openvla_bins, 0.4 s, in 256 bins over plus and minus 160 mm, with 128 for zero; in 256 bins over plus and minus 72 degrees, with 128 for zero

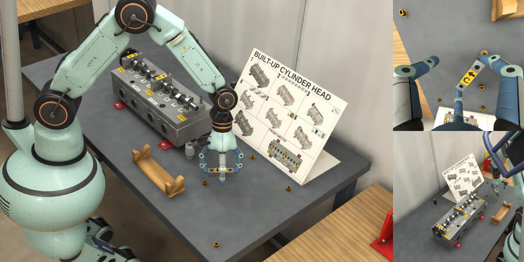R 76 130 1584, 0 92 40, 0 -40 92, 89, tips 0 -50 147, 47 27 147, -46 26 147. Base. Camera 1988, 1 -78 -62

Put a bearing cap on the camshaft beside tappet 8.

109 69 147 128 179 168 132 128 128 128 126 126 127 129 127 128 128 128 128
